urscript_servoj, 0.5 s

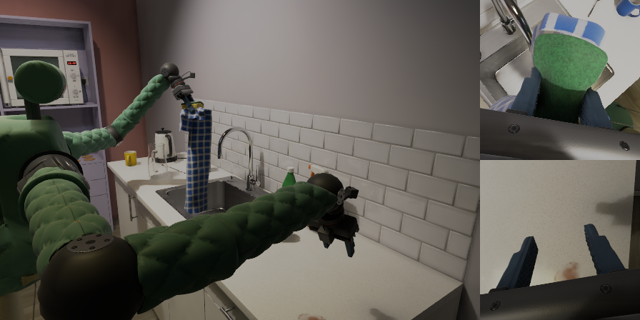R joints 36 95 -37 109 -87 58 1, 678 -659 1096, 48 13 -87, 26 -97 0, 55. L joints 78 55 -38 111 -85 96 6, 720 286 1373, 37 -44 -82, -76 -65 0, 38. Torso joints 704. Camera 49 -1160 1533, 52 81 -26, 84 -54 0
servoj([0.6323, 1.6614, -0.6385, 1.8994, -1.5114, 1.0137, 0.0116]) # right
rq_move(127) # right
servoj([1.3551, 0.9543, -0.6613, 1.9455, -1.4808, 1.6814, 0.0965]) # left
rq_move(167) # left
set_torso([0.704])

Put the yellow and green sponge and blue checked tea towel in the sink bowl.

servoj([0.6320, 1.6615, -0.6389, 1.8986, -1.5110, 1.0131, 0.0108]) # right
servoj([1.1691, 1.0198, -0.7036, 2.0364, -1.5772, 1.5531, 0.0713]) # left
rq_move(177) # left
